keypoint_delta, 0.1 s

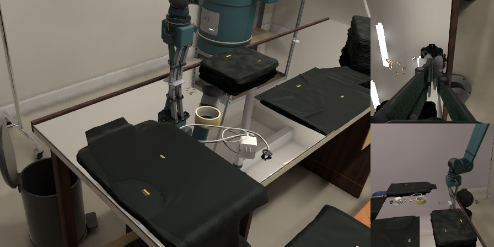R 9 698 1378, 0 100 0, -69 -1 73, 2. Camera 1471, 4 55 83, 100 -7 0

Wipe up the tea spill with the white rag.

R503503496497500502503500496
